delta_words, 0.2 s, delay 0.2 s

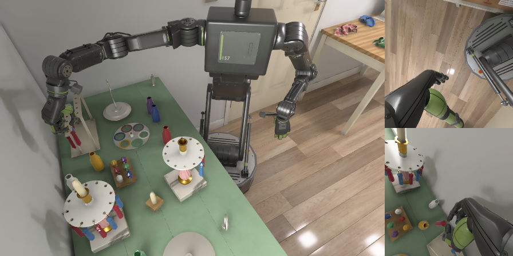R -451 603 574, 12 98 17, -58 21 -79, 3, tips 18 33 107, 19 58 108, 7 45 63, -10 43 56, -22 42 51. L 456 931 888, 17 62 76, -11 -76 64, 96, tips 15 12 123, 21 -106 124, 4 -106 125, -13 -107 122, -28 -104 102. Base. Camera 1630, -1 73 69, 100 1 0

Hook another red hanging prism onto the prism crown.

R right 79 down 12 near 62 tipnear 1 ccw 15 close 3t500503498i500494497m500500500r500500501l500500500 B500500500
